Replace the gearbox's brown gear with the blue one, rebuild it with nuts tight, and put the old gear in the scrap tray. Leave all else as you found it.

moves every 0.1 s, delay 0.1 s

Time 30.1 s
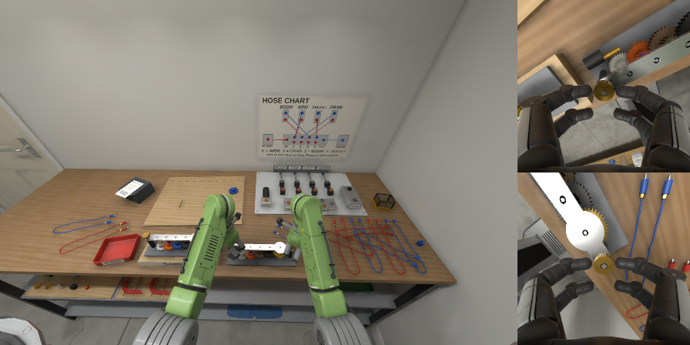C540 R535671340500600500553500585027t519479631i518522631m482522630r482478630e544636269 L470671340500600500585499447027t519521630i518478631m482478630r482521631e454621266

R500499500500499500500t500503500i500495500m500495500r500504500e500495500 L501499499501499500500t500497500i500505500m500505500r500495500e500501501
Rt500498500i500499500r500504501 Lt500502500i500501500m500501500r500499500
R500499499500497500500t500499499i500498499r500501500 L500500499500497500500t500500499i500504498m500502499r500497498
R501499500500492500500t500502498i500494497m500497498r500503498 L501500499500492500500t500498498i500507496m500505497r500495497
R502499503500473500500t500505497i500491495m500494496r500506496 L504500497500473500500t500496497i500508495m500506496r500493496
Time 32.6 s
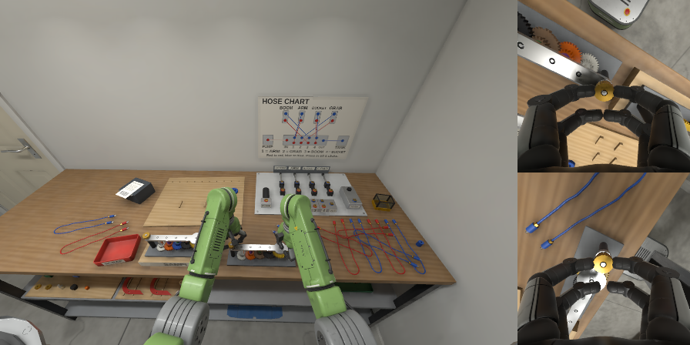C540 R527671340500600500553500415020t519482630i518517631m482511628r482488628e542627267 L470671348500600500415500447019t519518630i518483631m482492627r482507627e456632276

R507499493500442500500t500505497i500490495m500498499r500502499 L494499492500442500500t500498499i500505498m500496502r500504502
R508500495500442500500m500498499r500503499 L496499491500442500500i500504499m500496502r500504502
R509499497500442500500 L498499490500443500500m500497501
R509499500500442500500r500501500 L500500490500443500500i500505498m500499500r500501500
R508499502500446500500e502496502 L502500491500446500500t500496498i500506497m500501499r500499499
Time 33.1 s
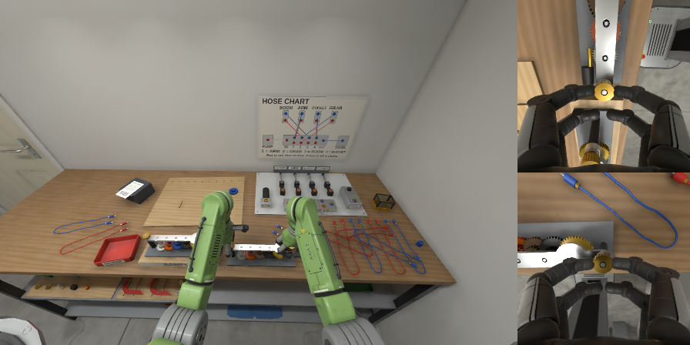C540 R532671338500600500600500509019t519482630i518517631m482509627r482491627e544622263 L468671344500600501508501400020t519519630i518482631m482487629r482512629e455637273

R504499501501467500500t499504498i500491496m500501500r500499500 L502499494500467500500t500495498i500508496m500504498r500496498
Ri500492497m500501501r500498501 L501500497t500494498i500509496m500505498r500495498
R500499499500498500500t500503499i500493497m500502501r500497501 Li500510495
Ri500494497m500502501 L500499499500500499500m500502499r500498499
Rt500503499m500502501r500498501 Lt500496498i500508496m500499500r500501500
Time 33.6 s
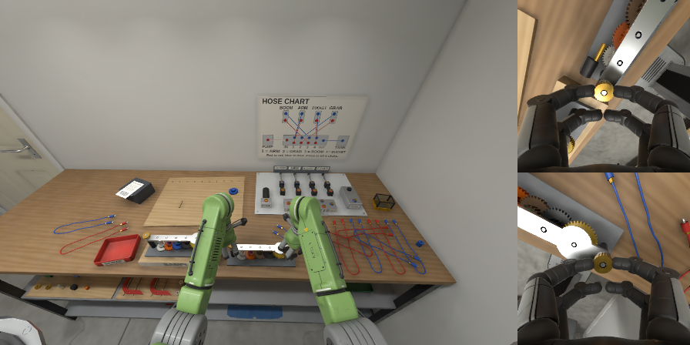C540 R534671338500600500588500548020t518482630i518517631m482510628r482489628e545621263 L468671342500600500547500412019t519518630i518483631m482492627r482508627e455637271

L500499499500500500500t500497498i500507497m500497501r500503501
Rt500504498i500492497m500499500r500501500 Lt500498499i500505498m500496502r500504502
Rt500503498i500494497 Lt500498499i500504498
R499500499500502500500t500501500i500498500m500499500r500501500 L500500499500502500500t500499500i500501500m500501500r500499500
R498499499500508500500t500499500i500501500m500501500r500499500e500502501 L500500500500508500500t500501500i500499500m500502499r500498499e500495500
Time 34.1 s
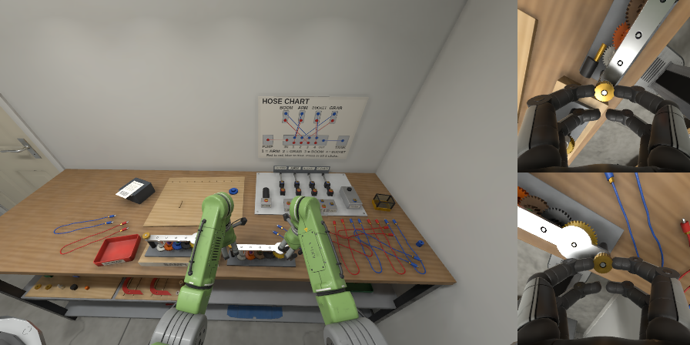C540 R534671338500600500588500547020t519481630i518517631m482510628r482489628e545621263 L468671342500600500547500412020t519518630i518482631m482488629r482511629e455637271

R495499497500527500500t500498500i500501500m500503500r500498500 L498500503500527500500i500499500m500501499r500499499
R493500497500547500500t500498500i500502500r500497500 L498500506500547500500t500502500i500499500m500499499r500501499
R491500498500556500500t500497500i500502499m500504500r500496500 L501499507500556500500t500503500i500498500m500497500r500503500
R491499500500557500500t500495500i500505499m500508501r500492501 L503499507501557500500t500505500i500495500m500492501r500508501
R491499502500558500500t500497500m500509501r500492501 L505499505501558500500i500495499m500490502r500511502
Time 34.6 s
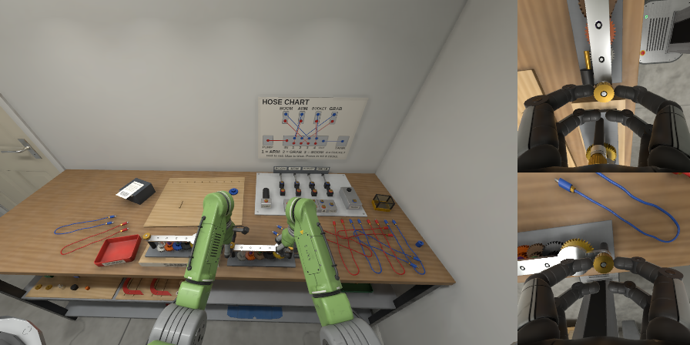C540 R530672338500600500597500477027t518478631i518521631m482514628r482485628e544625263 L468672345500600500477500403026t519521631i518480631m482488628r482511628e455634272

R492500504500558500500t500499500i500502500m500507502r500494502 L507499502500558500500t500501500i500497499m500491502
R494500506500558500500m500504501r500496501 L507499501500558500500i500500499r500506502
R496499507500558500500t500501500i500499500m500502501r500498501 L507499500500558500500i500501500m500497501r500503501
R497499508500558500500 L506499501500557500500r500502501
R499499508500557500500m500501501 L506499502501557500500
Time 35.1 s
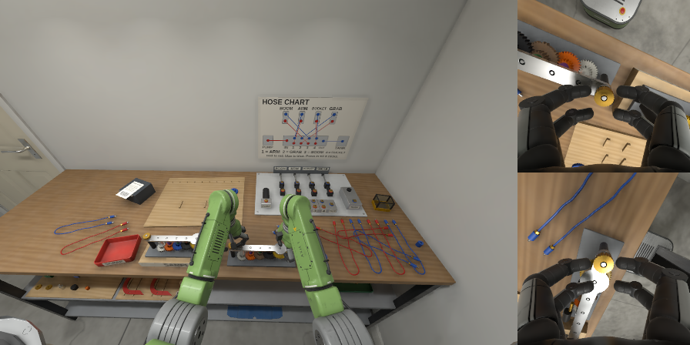C540 R527672341500600500523500403031t518477631i518523631m482522630r482478630e542630268 L472672346500600500403500477031t519523631i518476630m482478630r482522630e456629273

R501499508500557501500 L507499502501558500500
R503499508500557501500 L508500500500557500500
R505499507500558500500 L508499497500557500500
R507500505500558500500 L507499494500558500500
R508500503500558500500 L505499492500558500500
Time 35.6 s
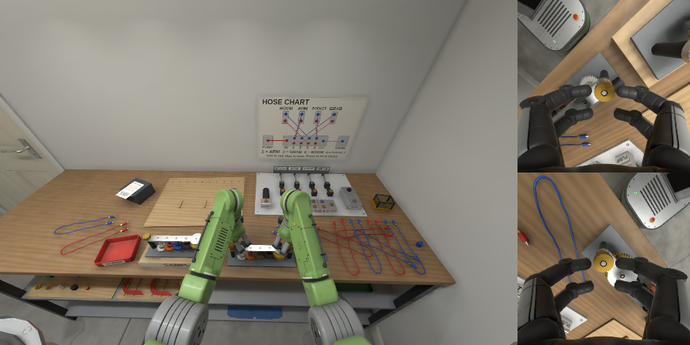C540 R528672346500600500424500435031t518477631i518523631m482523631r482478630e542634274 L476672347500600500435500576030t519523631i518477631m482478630r482522630e457624273

R509499502500558500500 L504500490500558500500
R510499500500558500500 L501499489501558500500
R509499498500557500500 L499499490500557500500
R508499496500557500500 L497500490500558500500e498498493
R508500494500557500500 L495499491500558500500e497504493
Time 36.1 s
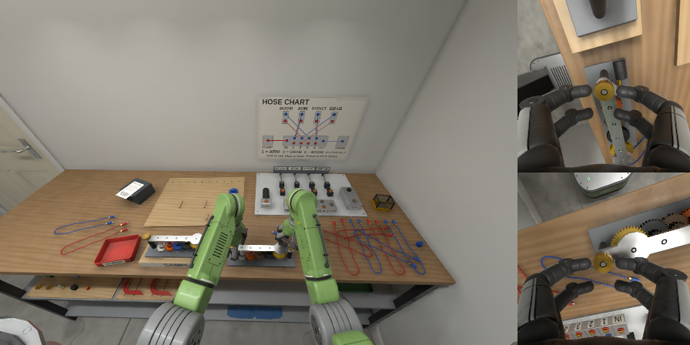C540 R533672347500600500408500539031t518477631i518523631m482523631r482478630e543638276 L477672342500600500539500592030t519523631i518477631m482478630r482522630e456620269

R507500493500558500500 L493499492500557500500
R506499491500558500500 L492500494500558500500e497503495
R503499490500557500500 L491500496500558500500
R501500490500558500500 L491499498500558500500e498503499
R499500490500558501500 L491499500500557500500
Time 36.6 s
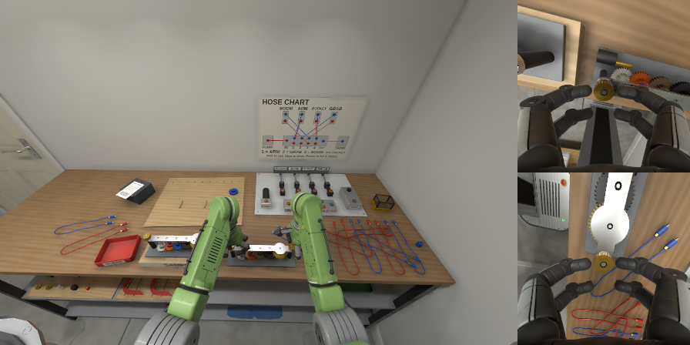C540 R536672343500600500493500600031t518477631i518523631m482523631r482478630e544638272 L473672339500600500600500507030t519523631i518477631m482478630r482522630e455621265

R497499491500553501500 L492499502500553500500e499500503
R497499495500533500500 L495500501500533501500e500502503
L498500500500512500500
R500500499500502500500 L500499499500502500500
hold
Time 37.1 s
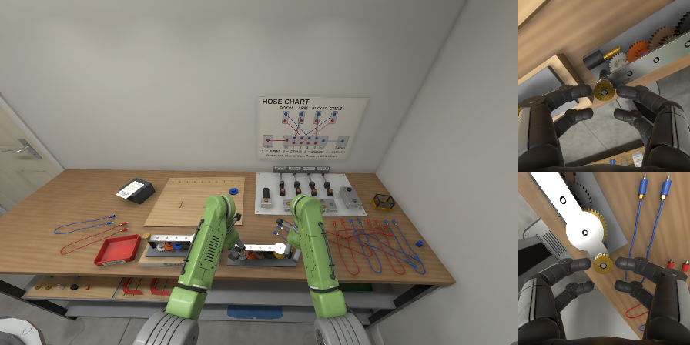C540 R535672340500600500553500585031t518477631i518523631m482523631r482478630e544637269 L470672340500600500585500447030t519523631i518477631m482478630r482522630e454622265

hold
R500499498500499500500t500503500i500497500m500497500r500503500 L501500499t500497500i500503500m500502500r500497500
Rt500505500i500495500m500495500r500505500 L501500499500499500500t500494500i500505500m500504500r500495500
R500499499500499500500t500505500i500495500m500495500e500495500 L500500499i500505500e500501501
R501499499500499500500i500495500m500495500r500505500e500494500 L500500499500499500500i500505500m500504501r500495500e500502501
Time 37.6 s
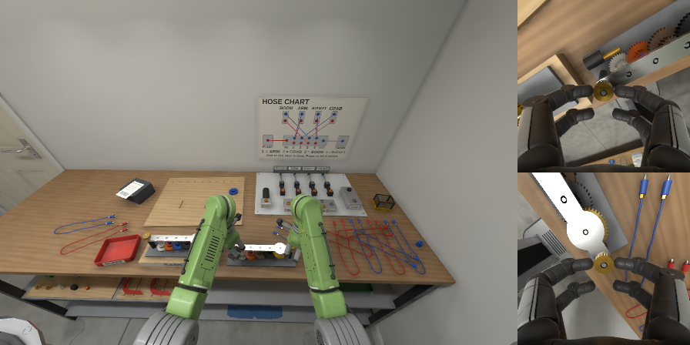C540 R535672340500600500552500585024t518480631i518520631m482520631r482481630e544638269 L470672340500600500585500448024t519519631i518480631m482480630r482519630e454622266

R501500499500497500500t500498500i500499499m500499499r500501500 L500500499501497500500t500502500i500499500m500504501
R501500500500492500500t500500499i500496498m500497498r500503499 L501500499501492500500t500500499i500503498m500502499r500498499
R502499503500473500500t500503498i500493496m500494497r500505497 L504500497500473500500t500498498i500506497m500504497r500496498
R503499506500453500500 L507499496500453500500t500495497i500509496m500506496r500494496
R501499508500443500500t500502499m500497499r500503499 L509499497500444500500m500505497
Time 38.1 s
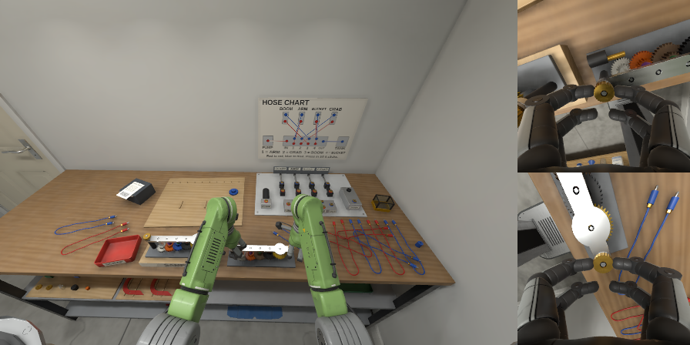C540 R536673341500600500525500597021t518481630i518518630m482514629r482486629e545636269 L471673340500600500597500475021t519519630i518482630m482485629r482514629e454624265

R499499508501442500500m500499499r500501499 L510499500500442500500t500494498i500509497m500505498r500495498
R497499507501443500500t500503498i500494497m500499499r500501499 L509499502500442499500i500509497
R495499506500443500500i500493497r500502499 L508498503500443500500m500502500
R493499505500442500500t500506498i500490497m500496499r500504499 L507499505500443500500i500510496
R492498504501442500500 L506499507500442500500r500499500
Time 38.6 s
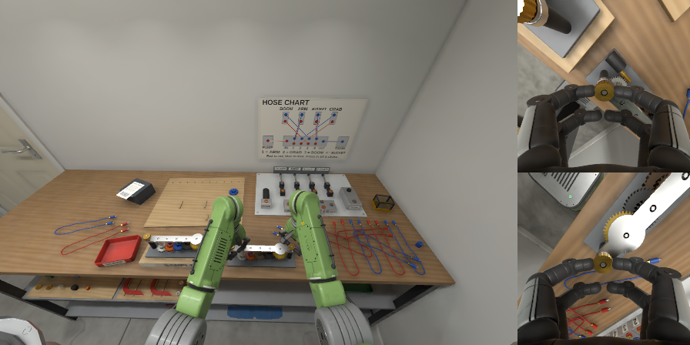C540 R534673346500600499425500566020t518482629i518517630m482511627r482489627e544631272 L476673341500600500566500575019t519518630i518482630m482491627r482509627e456629268

R491498501501442500500r500503500 L504499508500442500500
R491499499500442500500t500506498m500498500 L502499508501442500500
R491500498500443500500 L500499508501443500500t500496498i500508497m500499501r500501501
R492500496500443500500t500505498i500493497m500501501r500499501 L498499508500442500500t500497499i500507498m500498502r500503502
R493499494500442500500t500504499i500494498m500503502r500497502 L495499507500442500500i500506498m500497502
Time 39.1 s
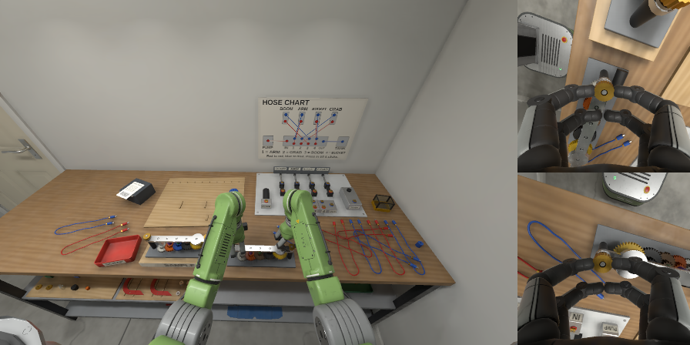C540 R530673347500600500407500463019t518482630i518517631m482507627r482492627e543626272 L477673346500600500463500593019t519518630i518483630m482491627r482508627e458634274

R493499492500442500500t500503499i500495498m500504502r500496502 L494499506500443500500t500497499i500505498r500503502
R495500491500442500500i500496498m500504502r500496502 L493500505500442500500t500498499i500504498m500497501r500503501
R497500490500443500500t500502499m500503501r500497501 L491499503500442500500
R499500490500443500500i500497499 L490499501500443500500t500497499i500505498m500499500r500501500
R501500490500442500500 L491500499500443500500t500495497i500508496m500503498r500497498
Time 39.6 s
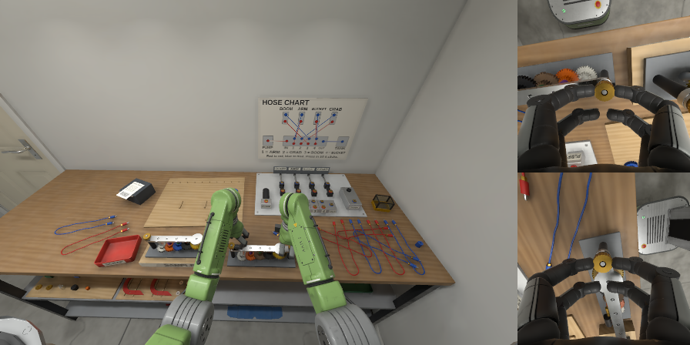C540 R527673343500600500490500401020t519481631i518517631m482512629r482488629e542622268 L473673349500600500400500510020t519519631i518482631m482487629r482512629e457637278

R503499490500442500500t500504498i500494497m500499499r500501499 L491500497500442500500t500494497i500509496m500504498r500495498
R504499491500443500500t500506498i500491496m500495498r500505498e503501493 L491499495500442500500i500509496m500504498
R506500492500442500500t500507497i500490495m500495497r500505497 L493499493500443500500
R507500493500442500500e503504495 L494499492500442500500
R509500495500442500500t500505497i500491496m500499499r500501499 L496499490500442500500
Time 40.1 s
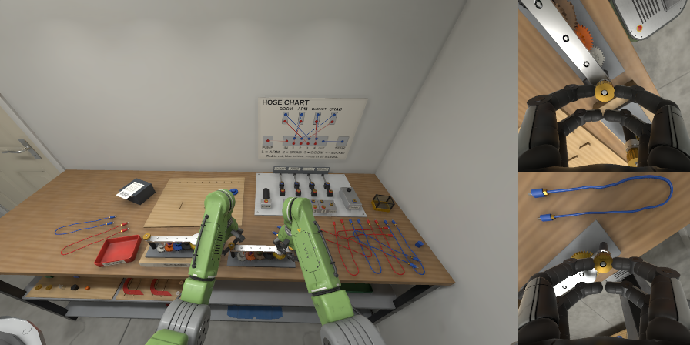C540 R529673338500600500584500446019t519482631i518517631m482508627r482491627e543620263 L468673346500600500446500416019t519518630i518483630m482491627r482508627e456638276

R509499497500443500500t500504498i500492497m500501501r500499501e502502499 L498499490500443500500t500495498i500508497m500499501r500501501
R509499499500442500500i500493497m500502502r500498502e502504502 L501499490500443500500t500496498i500507497m500498501r500503501
R508499502500446500500t500503499i500494498m500503502r500497502 L503499491500446500500t500497499i500505498m500496502r500504502
R505500501500467500500i500495498m500503502r500497502 L502500494500466500500t500498499i500504498m500496502r500504502
R501500500500488500500t500502499m500503501r500497501 L501500497r500503501
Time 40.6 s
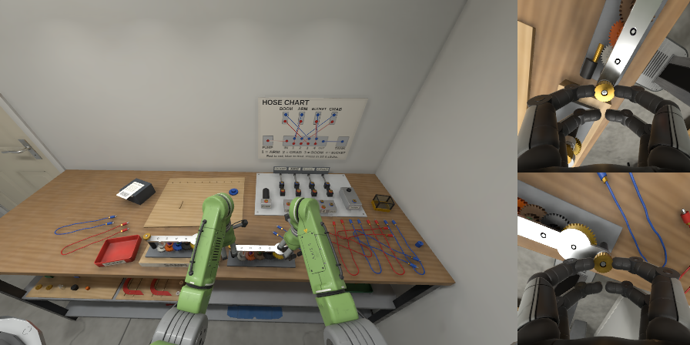C540 R533672338499600500590500544020t519482631i518517631m482510628r482490628e545621263 L468673342500600500544500410019t519518631i518483631m482489628r482510628e455638272

Ri500496499m500503501r500497501 Li500505498r500501500
Lt500496498i500508497m500502499r500498499
Rt500502499i500497499m500501500r500499500 Li500507497
R499499499500502499500t500501500i500499500m500499500r500501500 L500499499500502500500t500499500i500502499m500501500r500499500
R498500499500508499500t500499500i500501500m500499500r500501500 L500499500500507500500t500501500i500499500m500498500r500502500e500496501
R495500497500527500500m500501500r500499500 L499500503500527500500t500502500i500498500m500497501r500503501
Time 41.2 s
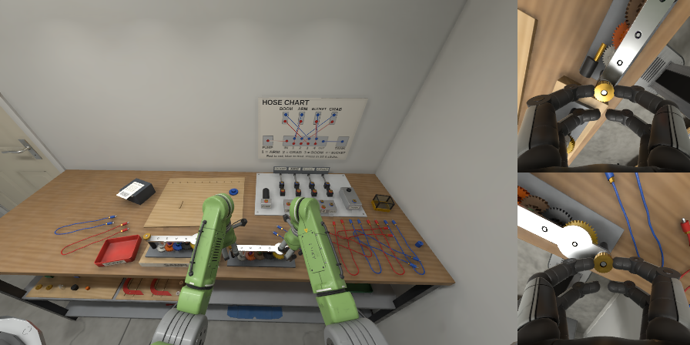C540 R533672338500600500588500547021t519482631i518518631m482513629r482487629e545621263 L468673342500600500546500411020t519518631i518482631m482488628r482511628e455638271

R493500496500547500500t500498500i500501500m500502500r500498500 L498500506500547500500t500502500i500498500m500496501r500504501
R492500498500556500500t500497500i500502500m500503500r500497500 L500499507500556500500t500503500i500498500m500496501r500504501
R491499500500558500500t500494500i500505499m500508500r500492500 L503499507501558500500t500506500i500495500m500493501r500508501
R491499502500558500500m500508501r500492501 L506499505501558500500t500504500m500493501r500508501
R492499504500558500500t500498500i500502499m500507501 L507499503500558500500t500501500i500498500
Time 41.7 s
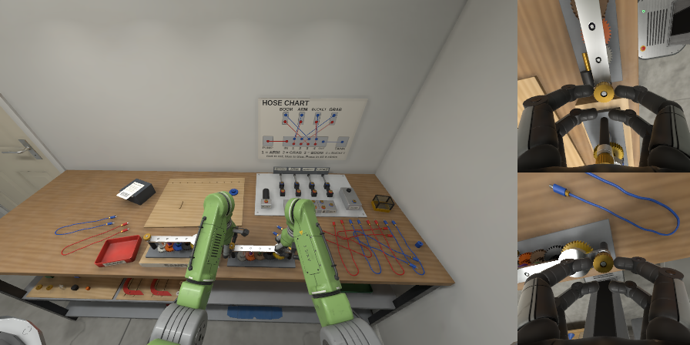C540 R530673338500600500594500467028t519478631i518522631m482515629r482484629e544625263 L469673345500600500467500406028t519522631i518478631m482483630r482516630e455635273

R494499506500558500500t500501500 L507499501500558500500
R495499508500558500500i500499500 L506499500500558500500i500501500m500498500r500502500
R497499508500558500500r500499500 L506499501500558500500
R499499508500557500500i500499500 L506499502500557500500
R501500508501558500500 L507500502501558500500
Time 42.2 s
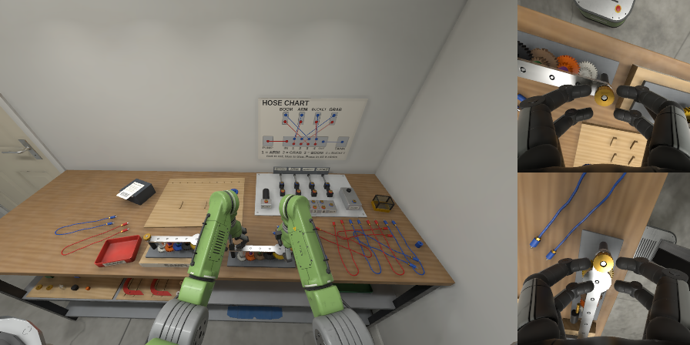C540 R527673342500600500513500401031t519476631i518524631m482522630r482478630e542630269 L472673347500600500401500487031t519524631i518476631m482477630r482523630e456630274

R503500508501558500500 L508500500501558500500
R505499507500558500500 L508499497500558500500
R507499505500557500500 L507498494500557500500
R509499504500558500500 L506499492500557500500
R509499502500558500500 L504499490500558500500
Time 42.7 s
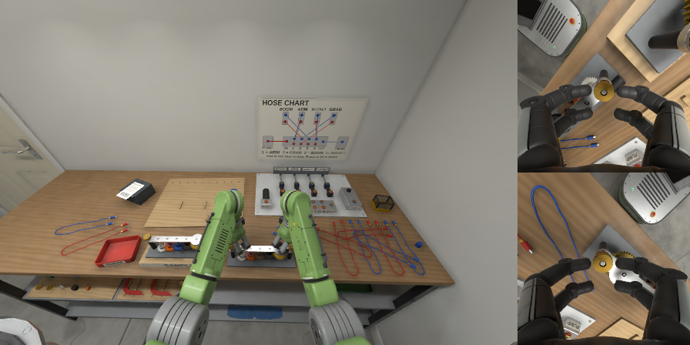C540 R528673346500600500417500444031t519477631i518523631m482522630r482477630e542634274 L476673346500600500444500583031t519523631i518477631m482477630r482523630e457625273

R509499500500557500500 L501500489500558500500
R509499498500557500500 L499500490500557500500
R509499496500558500500 L497499490500557500500
R508500494500558500500 L495499491500558500500e497497492
R507500493500557500500 L493500492500558500500e497502494
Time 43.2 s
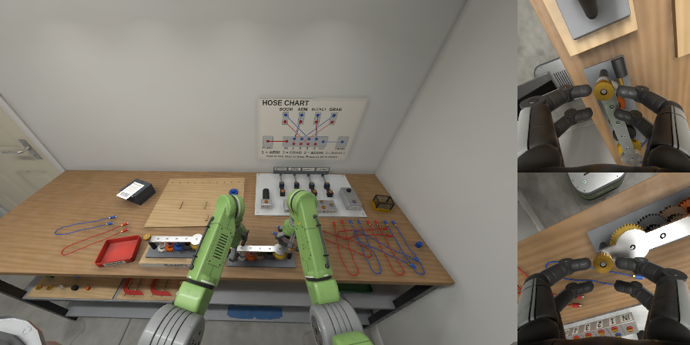C540 R534673346500600500413500548031t519477631i518523631m482522630r482477630e543638275 L477673342500600500548500588031t519523631i518477631m482477630r482523630e456621268

R505500491500557500500 L492500494500557500500
R503499491500558500500 L491499496500557500500e497500497
R501499490500558500500 L491499497500558500500
R499499490500557500500 L491500500500558500500e498500500
R497500491500554500500 L492500502500554500500e499503503
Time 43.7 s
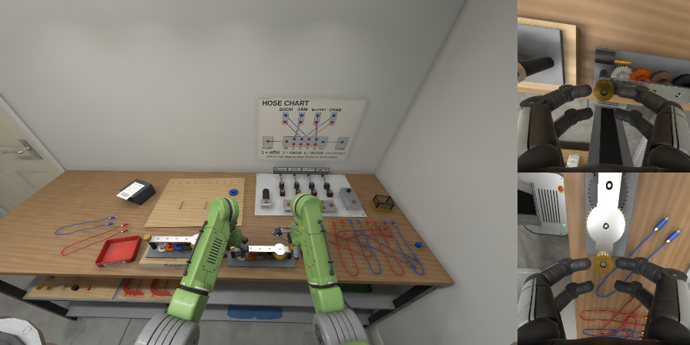C540 R536673342500600500503500600031t519477631i518523631m482522630r482477630e545639271 L472673339500600500600500497031t519523631i518477631m482477630r482523630e455621265

R497500494500534500500 L495499502500534500500e500503503
hold
hold
R501499499500500500500
hold
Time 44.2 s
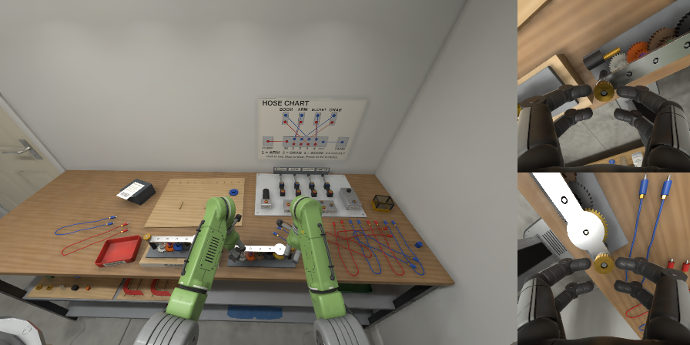C540 R535673340500600500552500585031t519477631i518523631m482522630r482477630e544639269 L470674340500600500585500448031t519523631i518477631m482477630r482523630e454622265

hold
R500500499t500503500i500497500m500498500r500502500 Lt500497500i500503500m500503500r500497500
R499500500500499500500t500505500i500495500m500495500r500505500 Lt500494500i500505500m500505500r500495500
Rt500505500i500495500e500497501 Lt500495500i500505500
R500500499500499500500t500504500i500495500m500495500r500505500 L500499499501499500500t500497500i500505500m500505500r500495500
R501499499500497500500t500499500i500499500m500499500r500501500 L500499499501497500500t500502500i500501499m500501500r500499500
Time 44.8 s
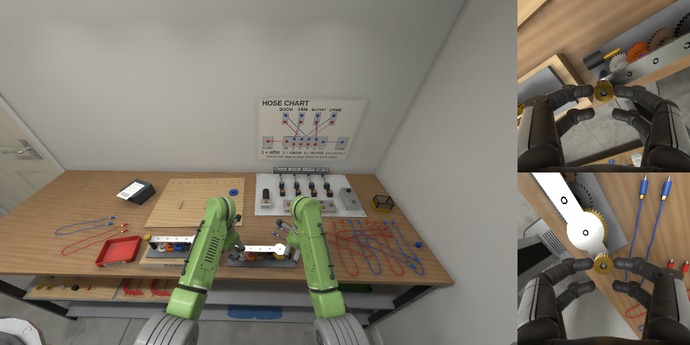C540 R535674340500600500552500585023t519480631i518519631m482519630r482481630e544639269 L470674340500600500585500448023t519519631i518480631m482481630r482519630e454622265

R501499500500492500500t500500499i500496498m500498499r500502499 L501500498500492500500t500500498i500504497m500503498r500497498
R502500503500473500500t500503497i500493496m500495497r500505497 L504500497500473500500t500497497i500507496m500505497r500495497
R503500506500453500500t500504497i500491495m500494496r500506496 L507499496500453500500i500508496m500506497r500494497
R502499507501444500500 L509499497500444500500
R499498508501442500500t500505498i500491497m500495499r500505499 L510499499500443500500t500494499i500509497m500505499r500495499
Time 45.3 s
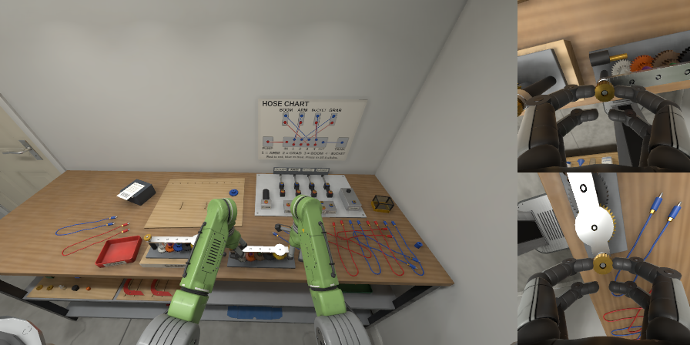C540 R536674342500600499514501599020t519481630i518517630m482513628r482486628e545637270 L472674339500600500599500486020t519519629i518483630m482486628r482513628e455625265

R497498507500442500500 L509498502500442500500
R496498506500442500500t500506498 L509499503500442500500
R494499505501443500500 L507499505500443500500i500509496
R492499504501443500500 L505499507500443500500
R491499502500442500500 L504500508501442500500t500495497
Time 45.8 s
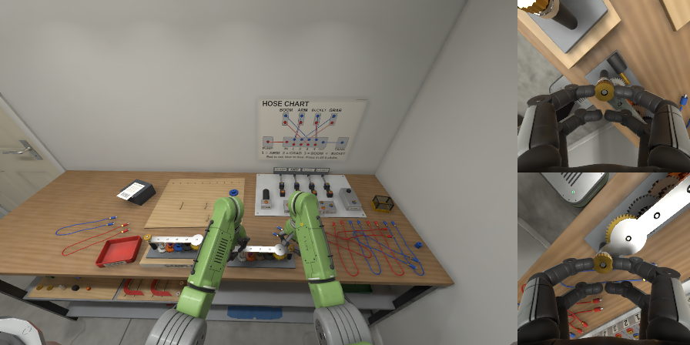C540 R534674346500600500418500558019t519482630i518517630m482509627r482491627e544632272 L476674341500600500558500581019t519518630i518483630m482491627r482509627e457630269

R491499501500442500500 L502500508501442500500
R491499499500442500500t500504498i500493497m500502501r500498501 L500499509500442499500t500496498i500508497m500498501r500502501
R491499496500443500500i500494498 L497499508500443499500t500497498i500507497
R492499494500443500500t500503499m500503502r500497502 L495499507500443500500t500497499i500506498m500497502r500503502
R493499493500442500500i500495498e499497497 L494499507500442500500m500498501e500502508
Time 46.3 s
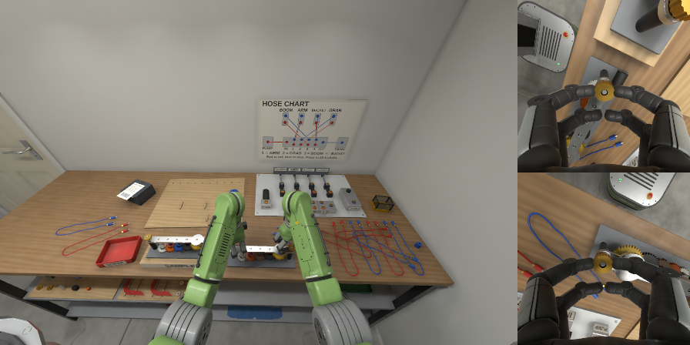C540 R529674346500600500412500453020t519482630i518517631m482509627r482490627e542628272 L476674346500600500454500589019t519518630i518483630m482490627r482510627e458634274

R495499492500442500500e499501499 L492500505500442500500i500507497m500499500r500501500e499500505
R496499491500442500500e500503498 L491499503500442500500e498499503
R498499490500443500500e500503498 L490499501500443500500t500496498m500501499r500499499e497500501
R500500490500443500500e500503497 L490500499500443500500t500495498i500509496m500502499r500498499e497500499
R502500490500442500500e500503497 L491500497500443500500m500503499r500497499e497500497
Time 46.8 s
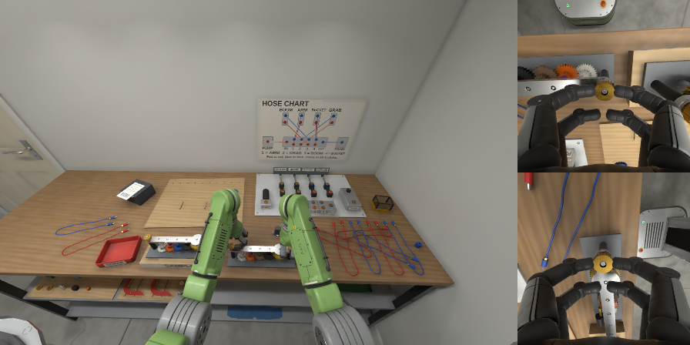C540 R527674342500600500501500400020t519482631i518517631m482511629r482488629e542628269 L472674349500600500400500499019t519518630i518483631m482489628r482511628e457634277

R504500490500442500500e501503497 L491499495500443500500e497500496
R506499492500442500500i500493497e501503497 L492499493500442500500t500494497e497500494
R507499493500442500500e501503498 L494500491500442500500e497499493
R508500495500442500500 L496500490500442500500t500496498i500508497m500498501r500502501
R509500497500442500500t500504498m500499499r500501499 L497499490500442500500i500507497m500497501r500503501
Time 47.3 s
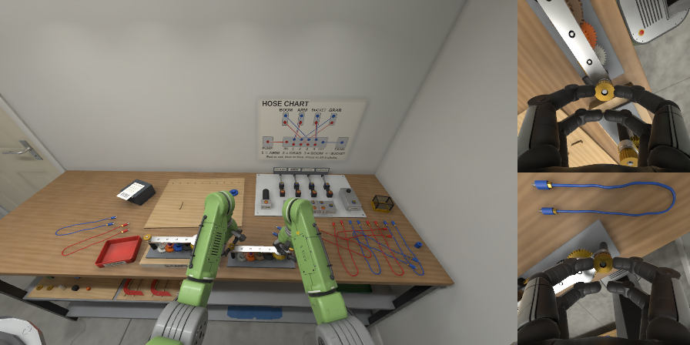C540 R529674338500600500589500455020t519482631i518518631m482511629r482488629e543631265 L468674346500600500455500411019t519518630i518483631m482491627r482508627e455635273

R509500499500442500500i500491496m500498499r500502499 L500499490500442500500t500498499i500506498m500496502r500504502
R507499501500446500500t500505498 L502500491500446500500i500505497
R504499501500466500500i500490496m500497499r500503499 L502500494500467500500
Rm500498499r500502499 L501500497500489500500t499496498i500507496m500501499r500499499
Ri500491496m500500499r500500499 Lt500495498i500509496m500503498r500497498
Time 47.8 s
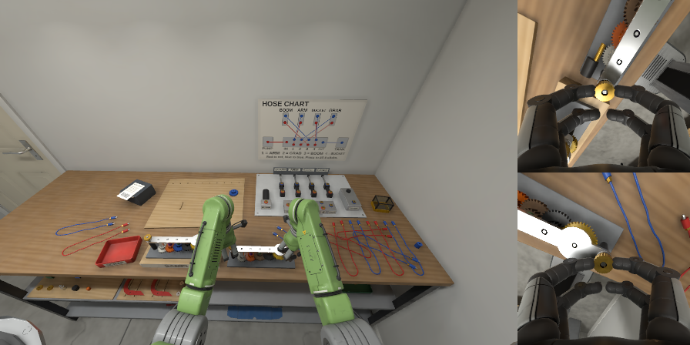C540 R533674338500600500589500546020t519482630i518518631m482509628r482490628e545626264 L468674342500600500546500411020t519519630i518483630m482488629r482512629e455639271

Rt500503499i500493497m500502501r500498501 Lt500494498m500504498r500496498
Rt500502499i500495498 Lt500496498i500507497m500502499r500498499
R499500499500502500500t500501499i500498499m500500501r500500501 L500499499500502500500t500499499i500502499m500499500r500501500
R498500498500507500500t500499500i500500499m500499499r500501499e500499500 L500499500500507500500t500501500i500499500m500497501r500503501
R495500497500527500500t500499500i500501500m500500499r500500499 L499499503500527500500t500502500i500499500m500496501r500504501
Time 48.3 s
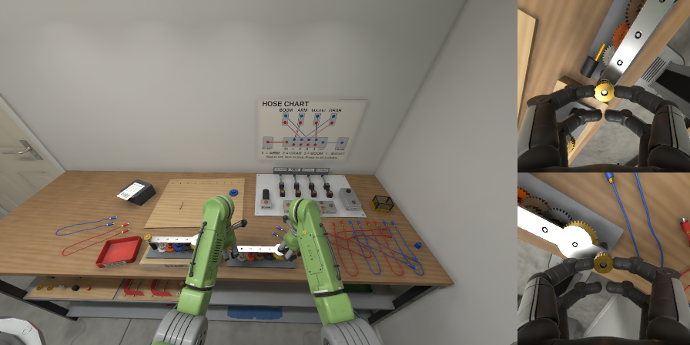C540 R533674338500600500589500546020t519482631i518518631m482510628r482490628e545626264 L468674342500600500546500411020t519518630i518483630m482491627r482509627e455639271

R492500496500547500500t500498500i500501500m500502499r500498499 L498499506500548500500t500502500i500498500m500496501r500504501
R491499498500556500500t500497500i500502500m500503500r500497500 L500500507500556500500t500503500i500498500m500496501r500504501
R491499500500558500500t500494500i500504499m500508501r500492501 L503500506500558500500t500505500i500495499m500492501r500508501
R491499502500558500500t500496500i500505499m500510502r500490502 L506499504500558500500t500503500m500492501r500508501
R492499504500557500500t500499500i500503500m500509503 L507499503501557500500t500501500i500498500m500493501r500507501
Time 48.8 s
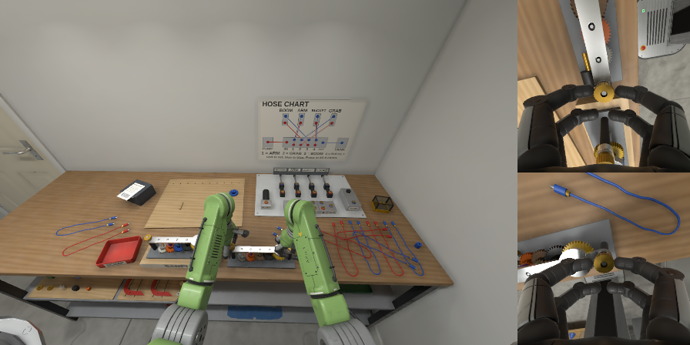C540 R530675338500600500594500466028t519478631i518521631m482513628r482487628e544630264 L468675345500600500466500406027t519522630i518479630m482484629r482515629e455636273

R494499506500558500500i500499500m500506502r500494502 L507499502501557500500m500496501r500504501
R496499507500558500500i500499500m500504501 L506499501500558500500m500498501r500502501
R497499508500558500500i500499500r500498501 L505499501500558500500m500499501
R499500509500557500500 L506499502500557500500
R501500509500557500500 L507499502500558500500
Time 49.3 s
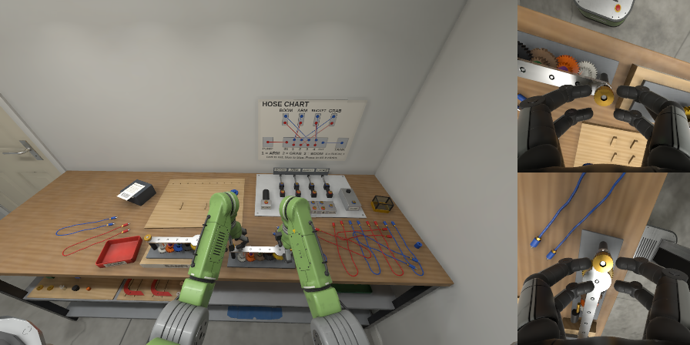C540 R526674342500600500512500401031t519477631i518523631m482522630r482478630e542634269 L472675347500600500401500488031t519524630i518477630m482478630r482522630e456631274

R503499508500558500500 L508499500500558500500
R505499506500558500500 L508499497500557500500
R507499505500557500500 L507499494501557500500
R509499504500557500500 L506499491501558500500
R509499502500557500500 L504499490500557500500
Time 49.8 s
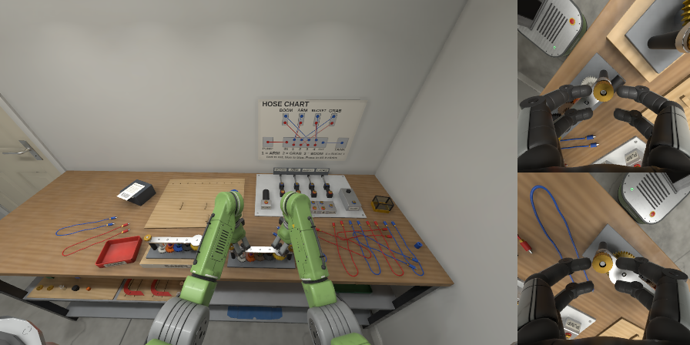C540 R528675346500600500417500444031t519477631i518523631m482523630r482478630e542638274 L476674346500600500444500583030t519524630i518477630m482477630r482522630e457627273

R509499500500558500500 L501499490500558500500
R509499498500558500500 L499500490500558500500
R509499496500558500500 L497500490500558501500
R508500494500558500500 L495499491500557501500
R507499493500557500500 L493499492500557500500
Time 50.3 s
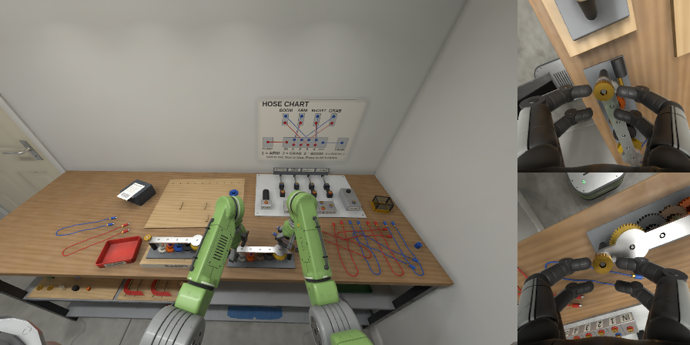C540 R533675346500600500413500549031t519477631i518523631m482523630r482478630e543640275 L476675342500600500549500587030t519524630i518477630m482477630r482522630e456623267

R505499491500557500500 L492499494500558500500
R503499490500558500500 L491499496500558500500e497503497
R502500490500558500500 L491500497500558500500
R499500490500558500500 L491500500500558500500
R497499491500554500500 L492500502500554500500e499502503
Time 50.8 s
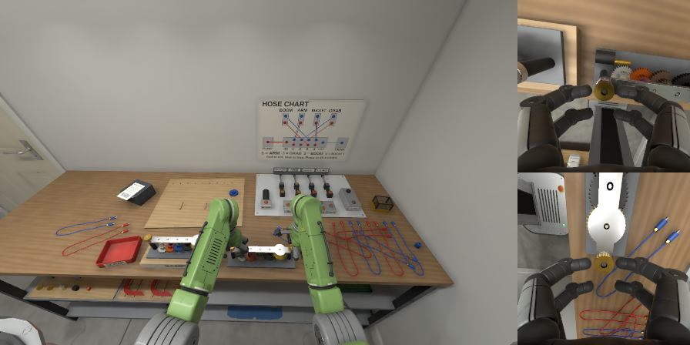C540 R536674342500600500503500600031t519477631i518523631m482523630r482478630e545640271 L472674339500600500600500496030t519524630i518477630m482477630r482522630e454621264

R497500494500533500500 L495499502500533500500e500507504
R499500498500512500500 L498499500500512501500
hold
hold
Rt500503500i500497500m500498501r500502501 L501499499500499500500t500497500i500503500m500502500r500498500
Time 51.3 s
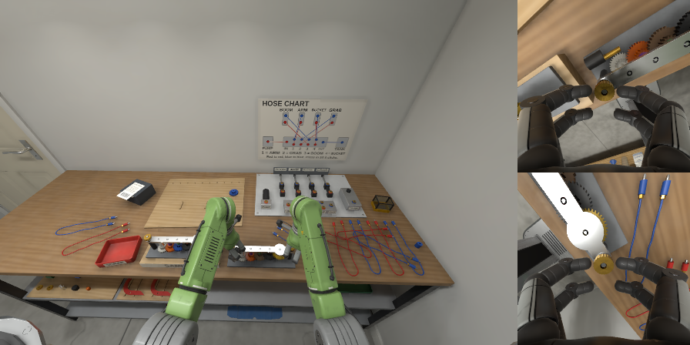C540 R535674340500600500553500585031t519477631i518523631m482523630r482478630e544639269 L470674340500600500585500447030t519524630i518477630m482477630r482522630e454621265

R500499499500499501500t500506500i500495500m500496501r500504501 Lt500495500i500505500m500505500r500496500
Ri500495500m500495500r500505500e501495500 L500500499500499499500t500495500r500495500e500501501
R501499499500499500500i500495500m500495500r500505500 L500500499i500505500m500505500r500496500
R501499499500497499500t500498500i500498500m500495500r500505500 L500500499500497500500t500502500i500499500m500505500r500496500
R501500500500491500500t500499499i500497499m500498499r500502499 L501499499500491500500t500501499i500502499m500501499r500499499
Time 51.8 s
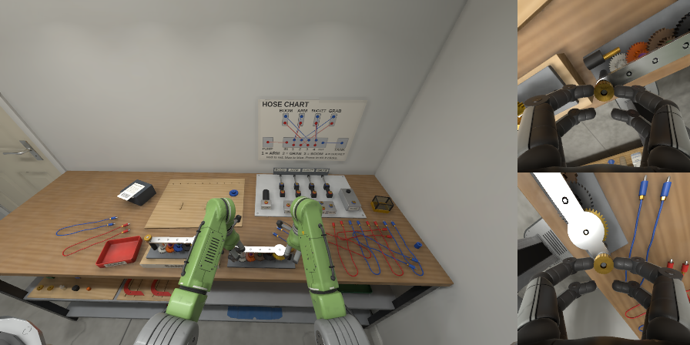C540 R535675340500600500552500586022t519481631i518519631m482519631r482482631e545639268 L470675340500600500585500448022t519519630i518481631m482482630r482518630e454622265

R502500503500472500500t500502498i500494497m500496497r500504497 L505499497500472500500t500498499i500505498m500503498r500497498
R503499506500453500500t500505497i500491496m500494496r500506496 L508500496500453500500t500494498i500510496m500506497r500493497
R501499507500444500500i500492496 L509500497500444500500m500507497r500493497
R499499508501442500500t500506498i500491496m500495498r500505498 L509499499500442500500t500495498i500510496m500506498r500494498
R497498507501443500500i500490496m500496499r500504499 L509499501500443500500
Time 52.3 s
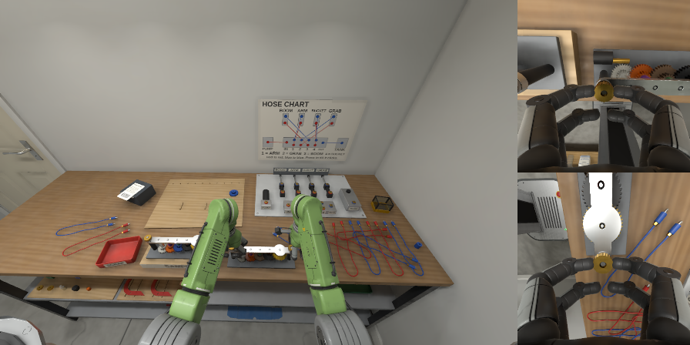C540 R536675342500600499492501600020t519482630i518517630m482512627r482489627e545636270 L473675339500600500600500508019t519518630i518482630m482489628r482512628e455626265

R495498506500442500500m500497500 L509499503500443500500t500495498
R493499505500442500500 L507499505500442500500
R492499504501442501500 L506499506500442500500
R492499502501442501500 L504500507500442500500
R491499500500442500500 L502500508500442500500
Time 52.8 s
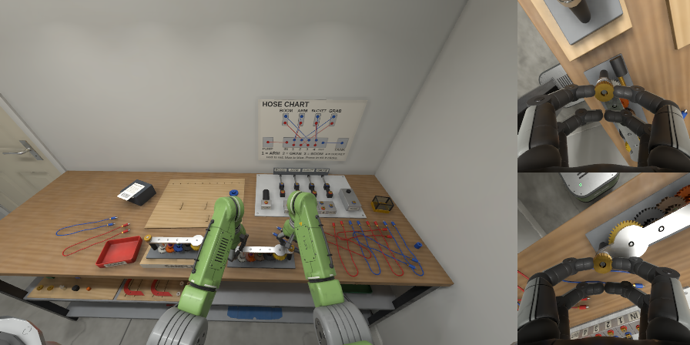C540 R533675346500600500408500538019t519482631i518517630m482508627r482493626e544631272 L477675342500600500539500592019t519518630i518483630m482492627r482509626e457630269

R491499498500443499500 L500499509500442500500
R491499496501443500500 L498499508500442500500
R492499494500442501500i500492496m500501500r500499501 L496499508500442500500
R493499492500442500500 L494499507500442500500
R495499491500443500500i500493497m500502501 L493499505500443500500
